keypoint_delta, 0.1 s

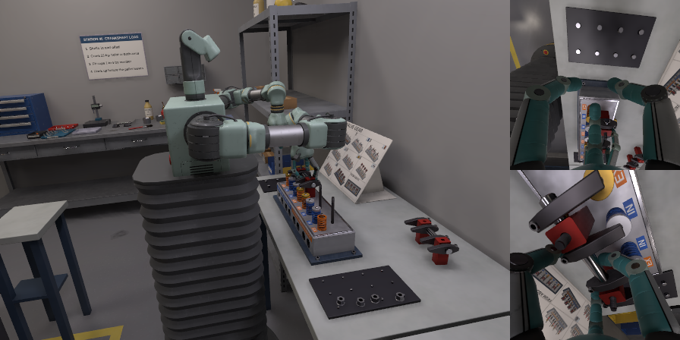R 176 479 1219, 12 99 2, -64 6 76, 60, tips 0 -48 146, 11 7 147, -44 28 146. L 86 401 1453, 0 100 0, 70 0 71, 41, tips 0 28 146, 25 -14 146, -25 -14 147. Base. Camera 625, -2 34 94, 100 6 0

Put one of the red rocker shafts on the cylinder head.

R500500500505500494497501504t500496500i503502499m497502500 L500500500504500504497500497t500499500i500500500m500500500 B500500500
